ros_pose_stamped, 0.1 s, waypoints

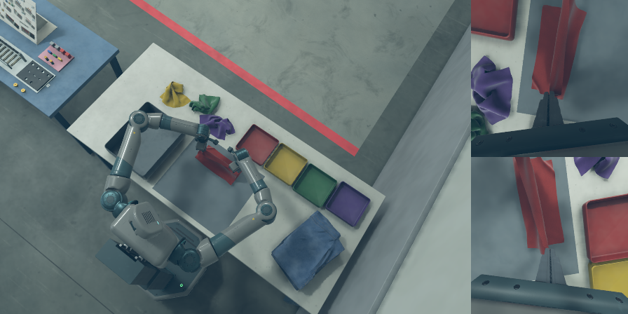R 661 -119 907, 1 0 -100, 95 -31 0, 1. L 649 135 899, 1 -1 -100, -95 -32 0, 1. Base. Camera 52 -410 2976, 30 16 -94, 59 -81 5
right_pose: {position: {x: 0.6612, y: -0.1191, z: 0.9072}, orientation: {x: 0.808, y: 0.589, z: 0.003, w: 0.001}}
right_gripper: {position: 0.0009}
left_pose: {position: {x: 0.6494, y: 0.1354, z: 0.8990}, orientation: {x: 0.813, y: -0.582, z: 0.004, w: 0.000}}
left_gripper: {position: 0.0014}
base: {forward: 0.0000, left: 0.0000, turn_left: 0.000}

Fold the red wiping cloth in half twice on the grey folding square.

right_pose: {position: {x: 0.6201, y: -0.1163, z: 0.9221}, orientation: {x: 0.751, y: 0.661, z: 0.001, w: -0.001}}
right_gripper: {position: 0.0019}
left_pose: {position: {x: 0.6132, y: 0.1429, z: 0.9067}, orientation: {x: 0.754, y: -0.657, z: 0.000, w: 0.001}}
left_gripper: {position: 0.0023}
base: {forward: -0.0002, left: -0.0004, turn_left: 0.000}
